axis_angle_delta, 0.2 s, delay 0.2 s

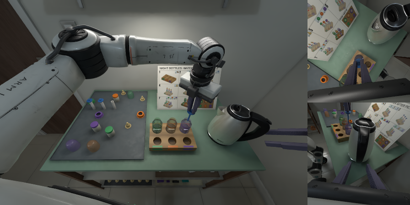R 470 -437 129, 28 67 -68, 92 -38 0, 55. L 495 -89 209, 14 -10 -98, -59 -81 0, 12. Base. Head 12 44. Camera 150 17 557, 70 15 -69, 21 -98 0

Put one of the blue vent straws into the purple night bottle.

left position: 0.0 0.0 -5.7; rotation: -0.17 -0.62 0.77 0.1; gripper: 1.0
base: 0.0 0.0 0.0
head: -0.1 0.0
